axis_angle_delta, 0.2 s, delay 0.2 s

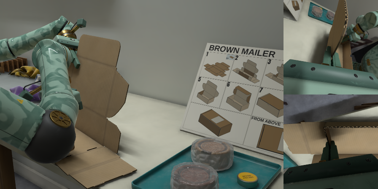R 440 -68 845, 13 2 -99, -37 93 -3, 2. L 555 165 978, 0 -88 -48, -95 -14 27, 3. Base. Camera 220 -890 1196, 46 84 -28, 88 -47 0

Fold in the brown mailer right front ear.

right position: -0.8 1.3 -0.1; rotation: -0.14 -0.02 0.99 15.3; gripper: 0.0
left position: 0.0 0.0 0.0; rotation: -0.62 0.74 -0.26 0.4; gripper: 0.0
base: 0.0 0.0 0.0
